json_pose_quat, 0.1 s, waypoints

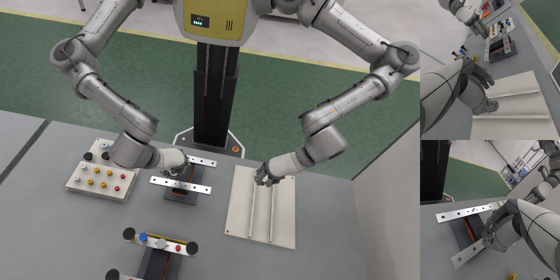R 590 -22 140, 0 1 -100, -58 82 1, 20, tips 15 31 134, 26 68 135, 6 67 135, -11 47 60. L 541 296 134, 0 0 -100, -37 93 0, 40, tips 14 -23 134, 26 -79 135, 7 -79 135, -11 -43 71. Base. Camera 968 138 860, -59 -8 -80, -20 98 5
{"right": {"position": [0.590, -0.022, 0.140], "rotation": [0.000, 0.302, -0.953, -0.003], "gripper": 0.020, "thumb": [0.015, 0.031, 0.134], "index": [0.026, 0.068, 0.135], "middle": [0.006, 0.067, 0.135], "ring": [-0.011, 0.047, 0.060]}, "left": {"position": [0.541, 0.296, 0.134], "rotation": [0.001, -0.191, 0.982, 0.000], "gripper": 0.040, "thumb": [0.014, -0.023, 0.134], "index": [0.026, -0.079, 0.135], "middle": [0.007, -0.079, 0.135], "ring": [-0.011, -0.043, 0.071]}, "base": [0.000, 0.000, 0.000]}

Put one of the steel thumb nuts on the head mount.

{"right": {"position": [0.606, 0.001, 0.130], "rotation": [0.001, 0.380, -0.925, 0.001], "gripper": 0.005, "thumb": [0.017, 0.052, 0.128], "index": [0.024, 0.059, 0.132], "middle": [0.006, 0.059, 0.132], "ring": [-0.011, 0.046, 0.060]}, "left": {"thumb": [0.014, -0.022, 0.134]}, "base": [0.000, 0.001, 0.001]}
